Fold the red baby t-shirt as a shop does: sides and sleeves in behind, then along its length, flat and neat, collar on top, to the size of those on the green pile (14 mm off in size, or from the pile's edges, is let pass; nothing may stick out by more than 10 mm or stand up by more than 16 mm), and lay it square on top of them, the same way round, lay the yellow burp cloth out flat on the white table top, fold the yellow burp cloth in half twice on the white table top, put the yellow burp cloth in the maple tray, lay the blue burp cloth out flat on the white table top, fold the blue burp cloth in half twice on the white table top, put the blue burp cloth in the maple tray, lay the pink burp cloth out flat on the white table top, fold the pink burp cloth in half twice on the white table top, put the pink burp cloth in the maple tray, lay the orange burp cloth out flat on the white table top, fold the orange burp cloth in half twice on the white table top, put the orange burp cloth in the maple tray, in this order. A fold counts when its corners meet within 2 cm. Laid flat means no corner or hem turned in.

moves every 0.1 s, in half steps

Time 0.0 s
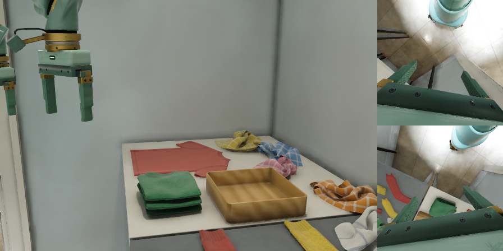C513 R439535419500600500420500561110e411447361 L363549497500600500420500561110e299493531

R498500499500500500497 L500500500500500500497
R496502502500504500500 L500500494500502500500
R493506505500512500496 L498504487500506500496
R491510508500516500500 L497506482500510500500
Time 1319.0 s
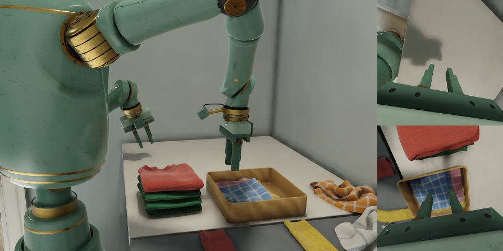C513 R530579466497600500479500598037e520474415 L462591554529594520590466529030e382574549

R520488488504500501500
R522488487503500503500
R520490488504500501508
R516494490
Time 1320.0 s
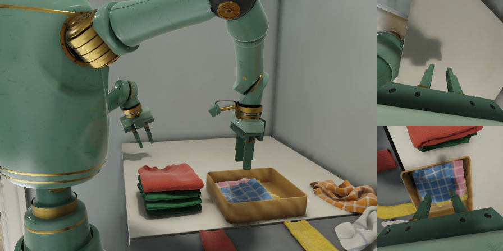C513 R536576462496600504479495598045e517476407 L462591554529594520590466529030e382574549

B501500508
B502501522
B503502537
B504502549
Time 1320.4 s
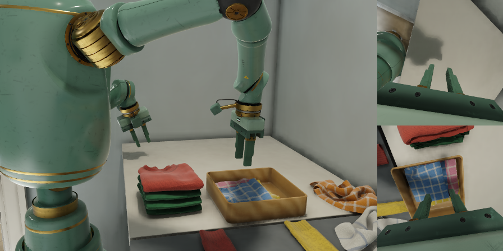C513 R537576472496600504472495596045e522476416 L457591558528594522587466534030e379574548

B504502559
B505503566
B505503569
B505503568
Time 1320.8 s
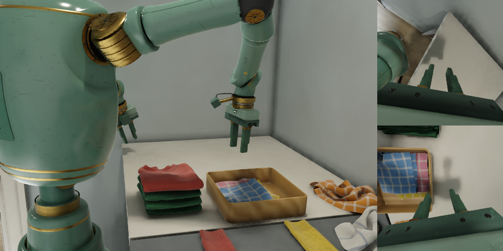C513 R537576500495600503454495589045e534476442 L442591570523594526579466551030e367574544

B505503563
B504503554
B503502543
B502501528
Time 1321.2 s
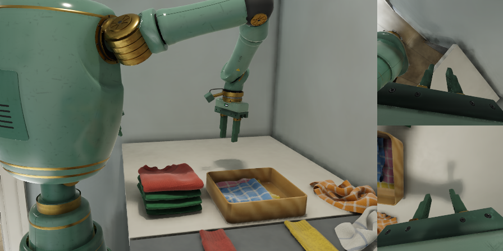C513 R533576525495600502440495580045e539476467 L427591578519594530569466563030e358574540

B501501514
hold
hold
hold
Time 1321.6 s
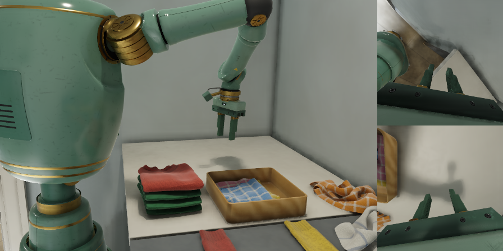C513 R532576528495600502438495578045e539476471 L425591578518594531568466565030e356574539

hold
R507496501501500498500
R529488506505500494500
R566476511512502486500e501510464
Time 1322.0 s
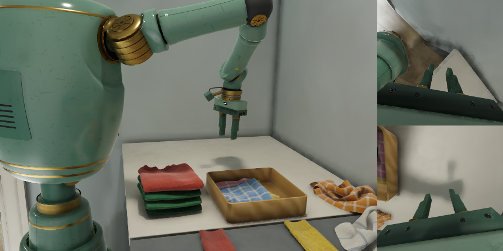C513 R533576529496600503438495578045e539476469 L425591578518594530568466565030e356574539

R603462511517504480500e501520443
R632450502519506474500e498530431
R655442487520508470500e495544422
R670438463518514466500e490560418
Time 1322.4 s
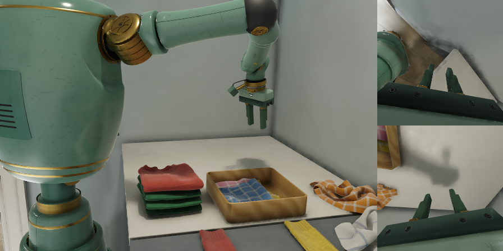C513 R563565529515597517441495580045e539483455 L425591578518594530568466565030e356574539

R670448435514518468500e486576423
R659468411510522472500e482590435
R637494393505524478500e477602449
R607522389500524487500e476610469
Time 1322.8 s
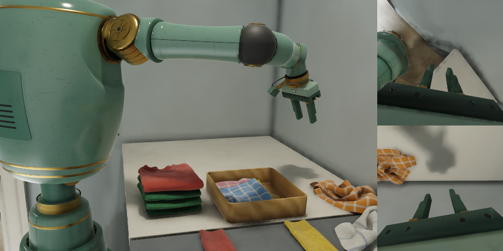C513 R597557511536591521453498588045e535502440 L425591578518594530568466565030e356574539

R574550400497522495500e477608491
R544572417493518502500e476600506
R520578436494512508500e479586516
R503574456495508509500e480570520
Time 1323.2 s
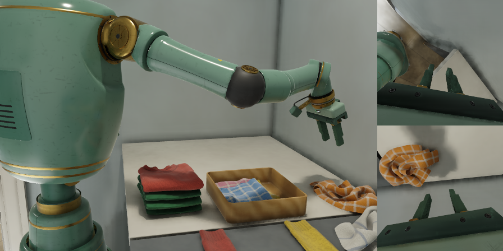C513 R608571492536592514464500593045e530524441 L425591578518594530568466565030e356574539

R495560475495506509500e485550521
R492538488e491532516
R495518496497502503500e494516508
R498504499
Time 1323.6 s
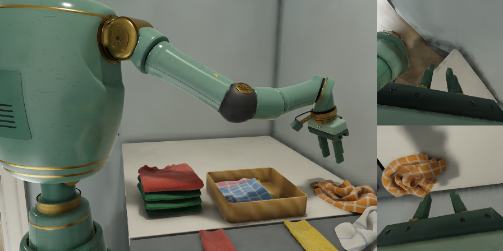C513 R607581489532594511467500594045e528532444 L425591578518594531568466565030e356574539

hold
hold
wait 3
R499498502
hold
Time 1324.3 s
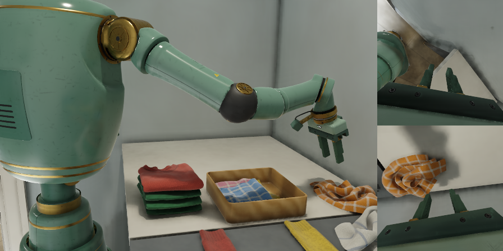C513 R607581489532594511467500594045e528532444 L425591578518594530568466565030e356574539

hold
R500500500
R501510496
R505520491
R508526488
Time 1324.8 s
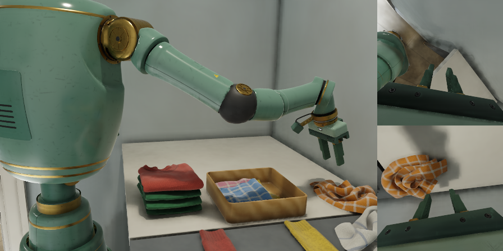C513 R607582488532594511467500594045e528532445 L425591578518594530568466565030e356574539

R510532488500500497500
R512536489
R511538491500502500497
R510538495500502500500
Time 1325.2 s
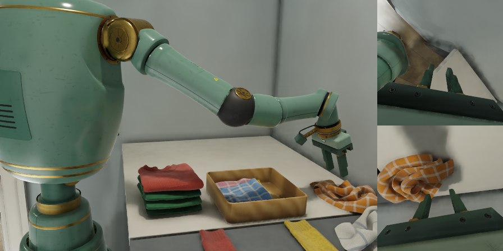C513 R610591485532594511468500595042e527535447 L425591578518594531568466565030e356574539

R508536496498500499497
R507530498
R506524500
R504512501501500498500
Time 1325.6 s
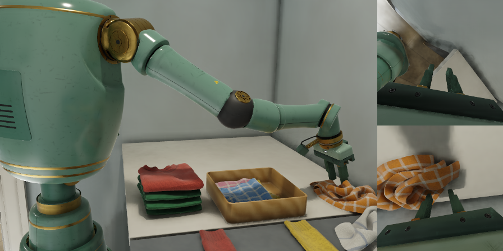C513 R612598485533594510468501595039e528537452 L425591578518594531568466565030e356574539

hold
hold
R498500499500500500503
R500506500
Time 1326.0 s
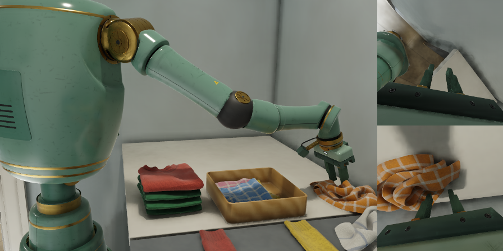C513 R612599485533594511468501595041e528537452 L425591578518594530568466565030e356574539

R503512500500500500496
R504514501500502500500
R502514501
R502510501
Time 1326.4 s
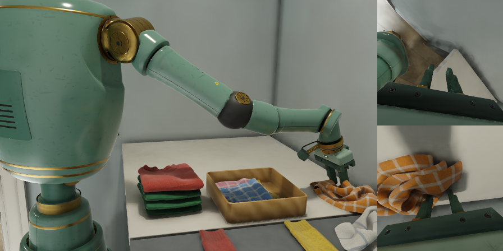C513 R613602485533594511468500595037e528538454 L425591578518594531568466565030e356574539

R500506500
hold
R500504500
hold
R500504500502500501500
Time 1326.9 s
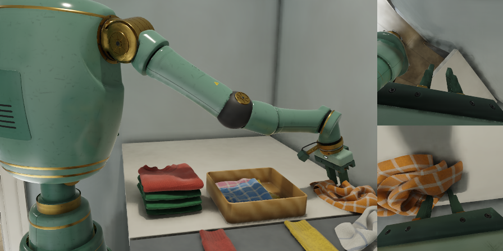C513 R613602485533594510468501595037e528538455 L425591578518594530568466565030e356574539

hold
R500504500502500501497
hold
hold
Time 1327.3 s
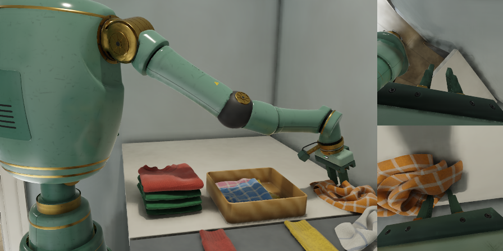C513 R613602485533594511468500595034e528538455 L425591578518594531568466565030e356574539

hold
R498504499500500500497
hold
R499506502500500500497
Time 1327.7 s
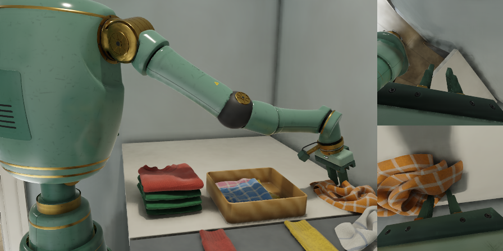C513 R613602485533594511468500595031e528538455 L425591578518594530568466565030e356574539

hold
R497504500502500501497
hold
R500506500500500503497
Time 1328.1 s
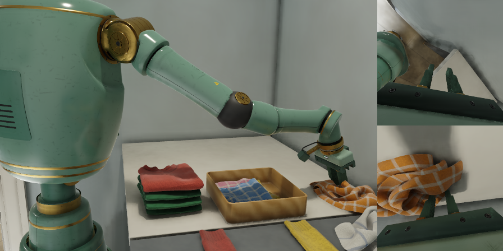C513 R613602485533594511468500595025e528538455 L425591578518594530568466565030e356574539

hold
R497504500500500500497
hold
R500506500500500500497
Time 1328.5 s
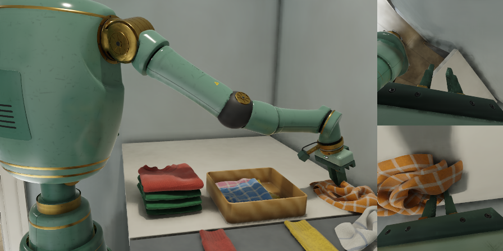C513 R613602485533594510468501595019e528538455 L425591578518594530568466565030e356574539

hold
R497504500502500501497
hold
R500506500502500501497
